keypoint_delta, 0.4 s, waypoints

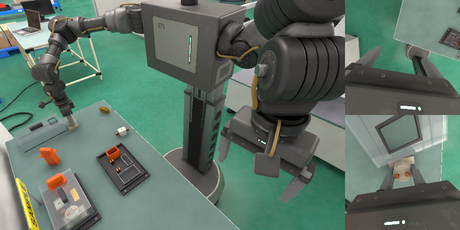R -560 683 759, 0 100 0, -60 0 80, 44. L 141 313 196, 0 100 0, -74 0 68, 110. Base. Camera 719, -1 65 76, 100 2 0

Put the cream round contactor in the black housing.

R503475501493501508505501492 L500500500 B500500500
